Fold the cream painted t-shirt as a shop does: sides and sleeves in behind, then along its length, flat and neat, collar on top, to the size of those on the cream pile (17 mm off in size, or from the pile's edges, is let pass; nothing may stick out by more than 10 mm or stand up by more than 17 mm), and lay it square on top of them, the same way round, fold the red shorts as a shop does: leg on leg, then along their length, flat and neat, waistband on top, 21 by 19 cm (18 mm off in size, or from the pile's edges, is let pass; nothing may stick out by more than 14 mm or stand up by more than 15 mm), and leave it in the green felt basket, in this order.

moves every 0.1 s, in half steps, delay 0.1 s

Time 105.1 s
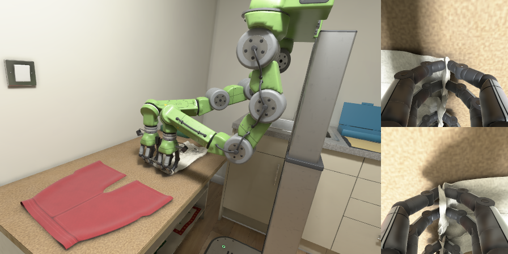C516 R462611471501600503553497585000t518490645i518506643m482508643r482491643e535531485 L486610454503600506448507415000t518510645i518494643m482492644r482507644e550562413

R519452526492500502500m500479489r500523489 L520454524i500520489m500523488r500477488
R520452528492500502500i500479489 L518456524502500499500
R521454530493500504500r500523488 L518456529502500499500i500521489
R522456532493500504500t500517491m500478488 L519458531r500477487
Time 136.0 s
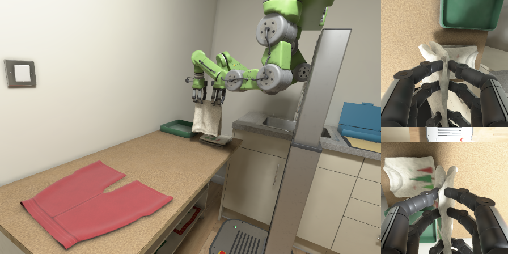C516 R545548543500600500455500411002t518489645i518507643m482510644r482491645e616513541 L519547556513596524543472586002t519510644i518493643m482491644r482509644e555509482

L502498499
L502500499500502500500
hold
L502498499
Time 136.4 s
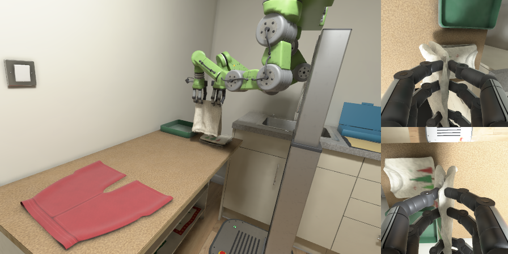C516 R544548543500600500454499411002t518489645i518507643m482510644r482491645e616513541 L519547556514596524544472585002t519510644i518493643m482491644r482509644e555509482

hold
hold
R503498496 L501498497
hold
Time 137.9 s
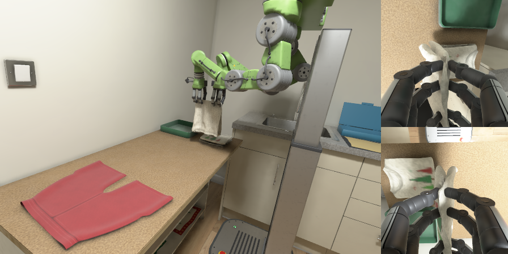C516 R545548543500600500454499411002t518489645i518507643m482510644r482491645e616513541 L519547556514596524544472585002t519510644i518493643m482491644r482509644e555509482

B493473500
R507498505 B489460500
B487453500
B487452500
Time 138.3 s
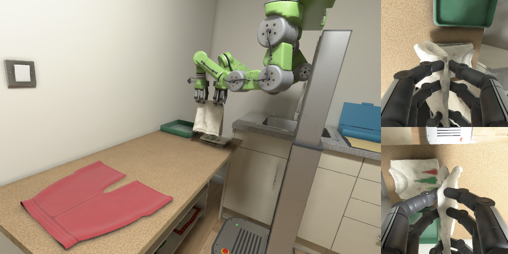C516 R552548551500600500454500411002t518489645i518507643m482510644r482491645e627513552 L526547564514596525544471585002t519510644i518493643m482491644r482509644e566509493

B488457500
B491469500
B496485500
hold
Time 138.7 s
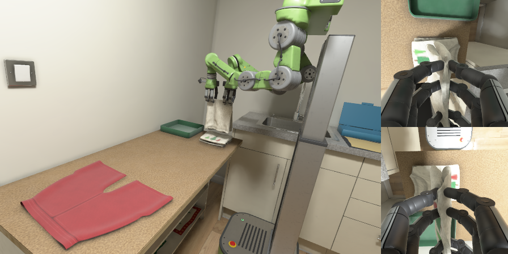C516 R566548566499600499454498411002t518489645i518507643m482510644r482491645e636513562 L540547579513596523545473585002t519510644i518493643m482491644r482509644e575509503

hold
hold
hold
hold
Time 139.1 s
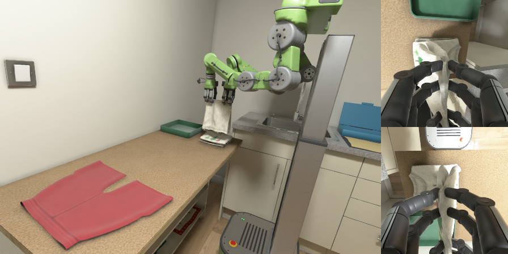C516 R563548562500600500454500411002t518489645i518507643m482510644r482491645e636513562 L537548575514596525544471585002t519510644i518493643m482491644r482509644e575509503

hold
hold
hold
hold
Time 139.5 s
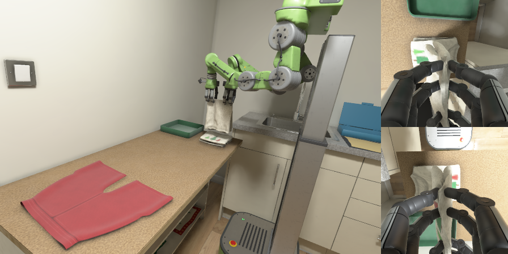C516 R565548564499600499454499411002t518489645i518507643m482510644r482491645e636513562 L539547577514596524545472585002t519510644i518493643m482491644r482509644e575509503

hold
hold
L504498500
hold
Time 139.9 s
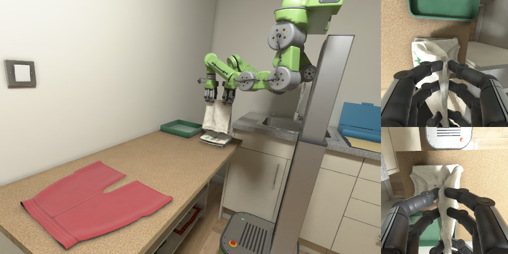C516 R564548563500600500454500411002t518489645i518507643m482510644r482491645e636513562 L538547576514596524544472585002t519510644i518493643m482491644r482509644e575509503

hold
hold
hold
hold
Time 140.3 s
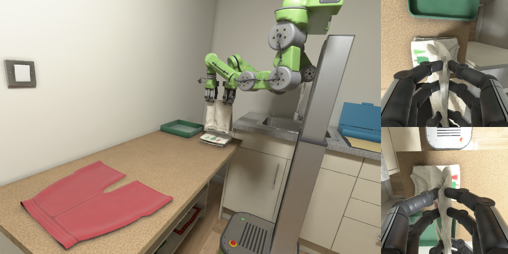C516 R564548564500600500454499411002t518489645i518507643m482510644r482491645e636513562 L539547577514596524544472585002t519510644i518493643m482491644r482509644e575509503

hold
hold
hold
hold
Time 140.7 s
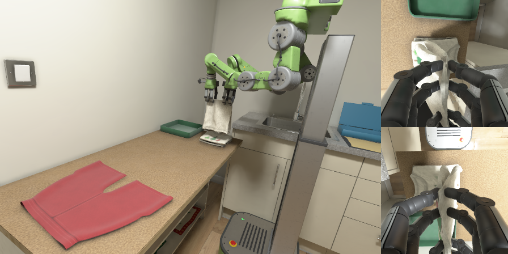C516 R564548564500600500454499411002t518489645i518507643m482510644r482491645e636513562 L538547577514596524544472585002t519510644i518493643m482491644r482509644e575509503

hold
hold
hold
hold
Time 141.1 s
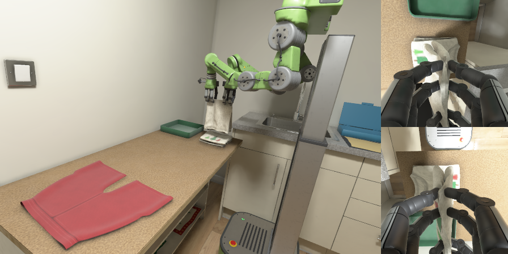C516 R564548564500600500454499411002t518489645i518507643m482510644r482491645e636513562 L538547577514596524544472585002t519510644i518493643m482491644r482509644e575509503

hold
hold
hold
hold
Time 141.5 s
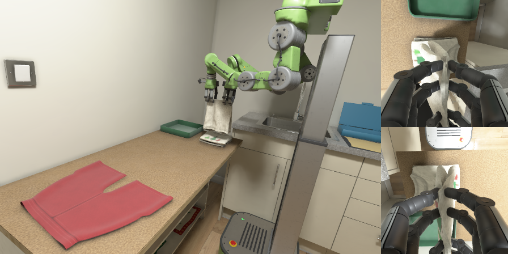C516 R564548564500600500454499411002t518489645i518507643m482510644r482491645e636513562 L538547577514596524544472585002t519510644i518493643m482491644r482509644e575509503

hold
hold
hold
hold
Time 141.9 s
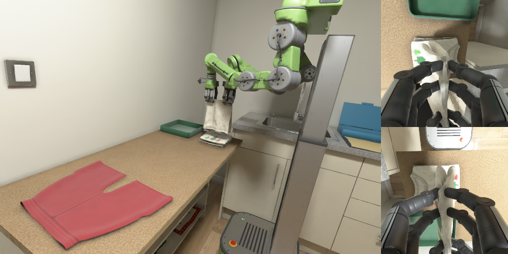C516 R564548564500600500454499411002t518489645i518507643m482510644r482491645e636513562 L538547577514596524544472585002t519510644i518493643m482491644r482509644e575509503

hold
hold
hold
hold
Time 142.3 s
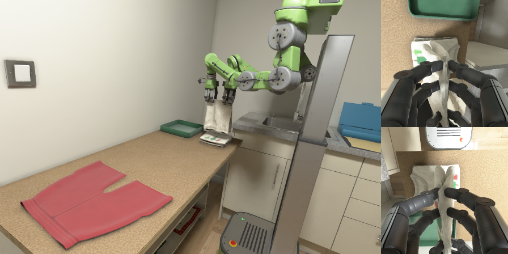C516 R564548564500600500454499411002t518489645i518507643m482510644r482491645e636513562 L538547577514596524544472585002t519510644i518493643m482491644r482509644e575509503

hold
hold
hold
R503498501502500499500 L503500501
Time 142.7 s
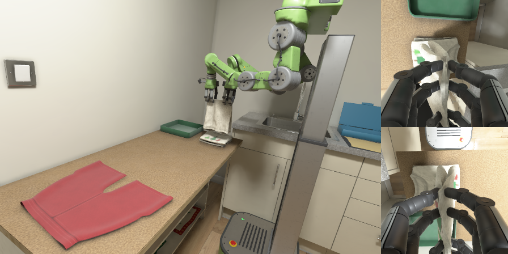C516 R564548564500600500454499411002t518489645i518507643m482510644r482491645e636513562 L538547577514596524544472585002t519510644i518493643m482491644r482509644e575509503

R504498503 L506500503
R507498508504500498500 L510500510
R509498513504502498500 L510498515503500501500
R515498519504502498500 L514498522
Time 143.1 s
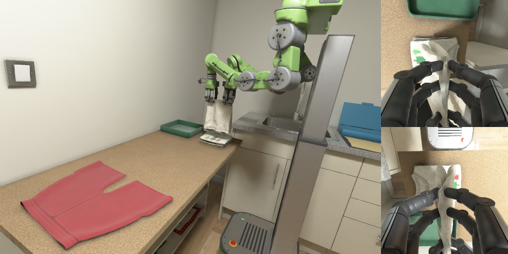C516 R565548565500600501454501411002t518489645i518507643m482510644r482491645e636513562 L539548578514596524544472585002t519510644i518493643m482491644r482509644e575509503

R518500524505500497500 L516500525502500499500
R520500532507500496500 L520500532502500499500
R522502536507500496500 L522500536
R525502541509500495500 L525502541504500498500
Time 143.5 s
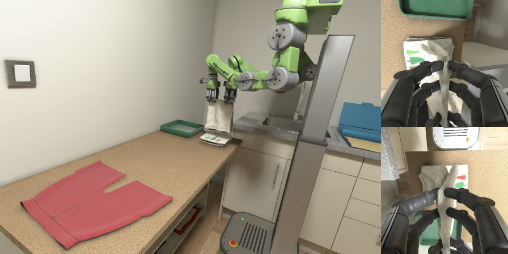C516 R568548571503600505454506411001t518489645i518506643m482510644r482491645e639511562 L543548584514596525544471585002t519510644i518493643m482491644r482509644e575509507

R527502545509500495500 L528502544
R528502546509500495500 L528500546504500500500
R528504546509502495500 L528502548504500500500
R529504546509502495500e511510499 L528502546506500499500e500500516
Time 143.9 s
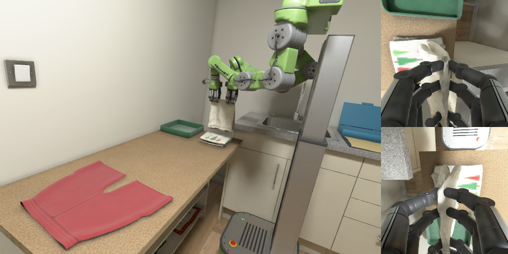C516 R573548581506599510455512412001t518489645i518506643m482510644r482491645e642510562 L548548594515595527544469585002t519510644i518493643m482491644r482509644e575509513

R528504546509500495500e504508500 L528504546e503498526
R528504546509500495500 L528504546504500498500
R528504548509500495500 L528502548504500498500
R529506548509500495500r500531481 L530504547
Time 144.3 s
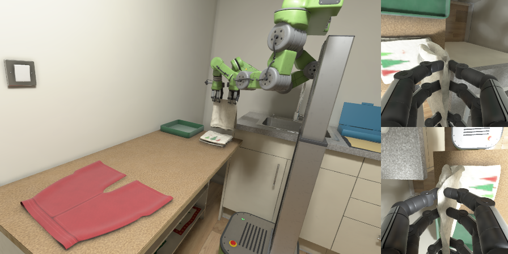C516 R579549591509598515455518413001t518489645i518506642m482509644r482491645e644512562 L553550605516594529543467584002t519510644i518493643m482491644r482509644e576508519

R528506546509500495500 L528506546504500500500
R526508543 L526506543506500499500
R524510535506500499500 L522508536
R516510525 L518510524
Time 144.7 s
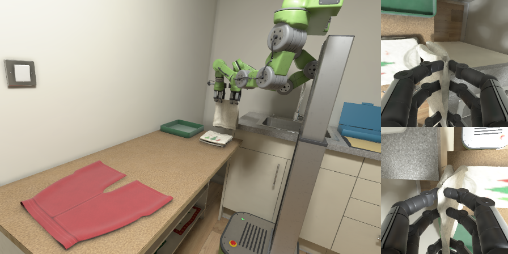C516 R584551600511598519455522413001t518489645i518506642m482509644r482491645e645513561 L558551614517594531543465583002t519510644i518493643m482491644r482509644e577507524

R510512515504502498500 L510512515
R507518508 L507518508
R506522506502500499500 L505522504
R504526503 L504526503
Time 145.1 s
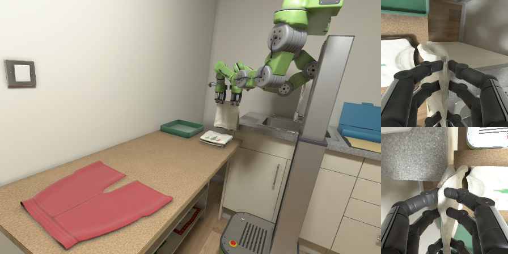C516 R587555605512597521455524414001t518489645i518506642m482509644r482491645e646517561 L561555618517593531543464583002t519510644i518493643m482491644r482509644e577508527

R503526501e505510497 L503526501
R504524500 L503524501
R504522498 L502520499
R501518497 L501518497
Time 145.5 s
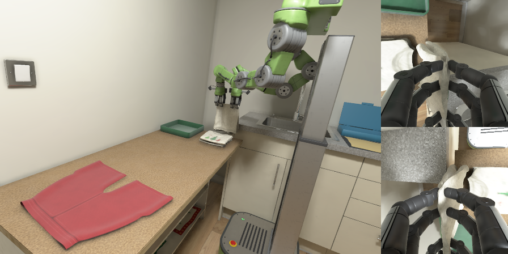C516 R587560606512597521455524414001t518489645i518506642m482509644r482491645e647519560 L561560619517593531543464583001t519510644i518493643m482491644r482509644e577509527

R501514497 L501514497
R501508497 L501508497
R501504497 L501504497
hold
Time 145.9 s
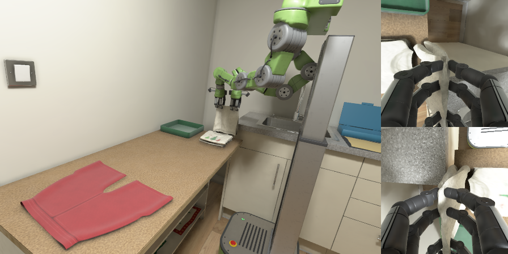C516 R587563606512597521455524414001t518489645i518506642m482509644r482491645e647521560 L561563619517593531543464583001t519510644i518493643m482491644r482509644e577510527

hold
hold
hold
hold
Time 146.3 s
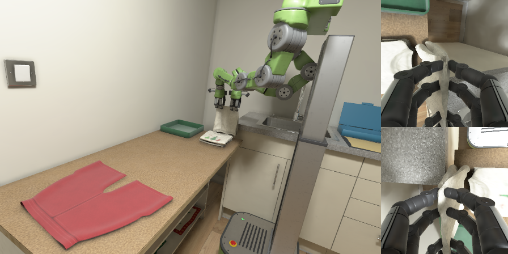C516 R587563606512597521455524414001t518489645i518506642m482509644r482491645e647521560 L561563619517593532543464583001t519510644i518493643m482491644r482509644e577510527

hold
hold
hold
hold
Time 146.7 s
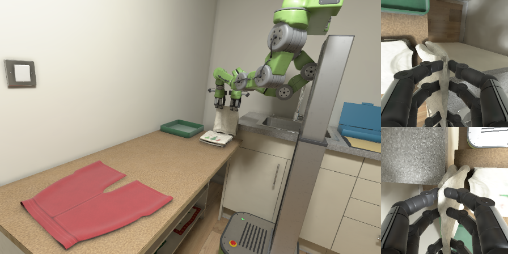C516 R587563606512597521455524414001t518489645i518506642m482509644r482491645e647521560 L561563619517593532543464583001t519510644i518493643m482491644r482509644e577510527

R501500497 L501500497
R501502497 L501502497
R501506497 L500504496
R500508496 L500506496
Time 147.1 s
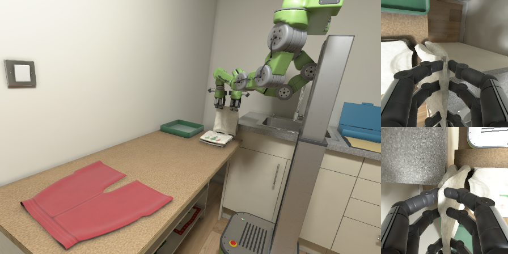C516 R587564606512597521455524414001t518489645i518506642m482509644r482491645e647521560 L561564619517593532543464583001t519510644i518493643m482491644r482509644e577511527

R501510493 L501510493
R501512493 L500512491
R497510490 L497512490
R495510487 L495508487
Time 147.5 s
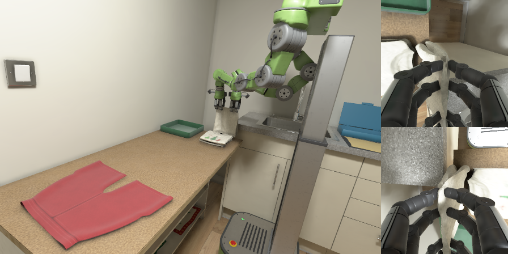C516 R587566605512597521455524414001t518489645i518506642m482509644r482491645e648523560 L561566618517593531543464583001t519510644i518493643m482491644r482509644e578512526

R490506478 L491504480
R486502471498500501500 L486502471
R482500462496500502500 L481502460
R479500457496500502500 L478500455
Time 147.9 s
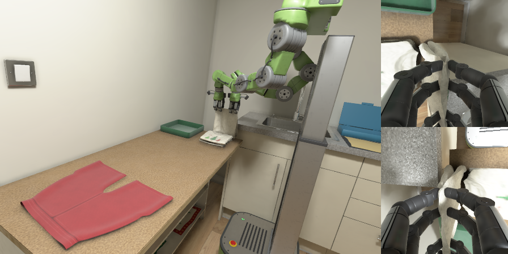C516 R585567602512597521455524414001t518489645i518506642m482509644r482491645e647523560 L559567615517593532543464583001t519510644i518493643m482491644r482509644e577513523

R480502454496502502500 L478502455
R481502456496500502500 L479502457
R480504459495500503500 L480504459
R479506461 L481506460
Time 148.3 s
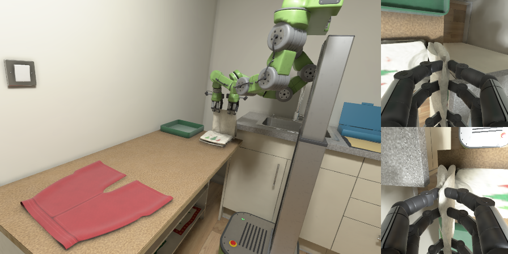C516 R580568592510598519455521413001t518489645i518506642m482509644r482491645e646524561 L554568605517593532543464583001t519510644i518493643m482491644r482509644e577517515

R482510462496500502500 L482510462498502501500
R482510462496500502500 L482512462
R483512464 L483512464498500501500
R483514464497500504500 L483512464498500501500
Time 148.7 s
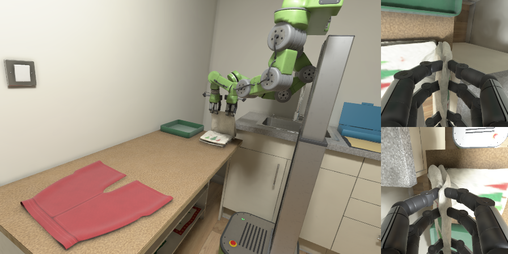C516 R576570585509598516455519413001t518489645i518506642m482509644r482491645e644525562 L550570598517594531543465583001t519510644i518493643m482491644r482509644e577519510

R485516465496500505500 L484516466
R485518467495502503500 L485522467
R486522469495500503500 L485524467498500501500
R486526469495500503500 L485526467
